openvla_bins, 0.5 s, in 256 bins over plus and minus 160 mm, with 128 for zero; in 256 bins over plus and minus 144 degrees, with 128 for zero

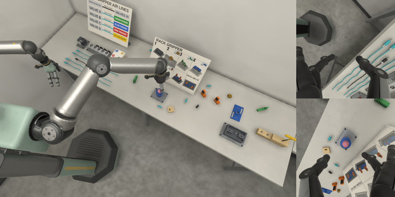R 78 -96 1107, 4 38 92, -18 -91 38, 84, tips 0 -51 145, 23 101 131, 0 50 147, -23 99 132. L -679 -185 1242, 3 40 92, -8 -91 40, 54, tips 0 36 145, 23 -102 129, 0 -35 146, -23 -102 129. Base. Camera 1178, -4 -38 -92

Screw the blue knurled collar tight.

128 128 128 128 128 128 173 128 128 128 128 128 128 128 128 128 128 128 128 128 128 128 128 128 128 110 128 128 128 128 128 128 128 128 128 128 128 128 128 128 128
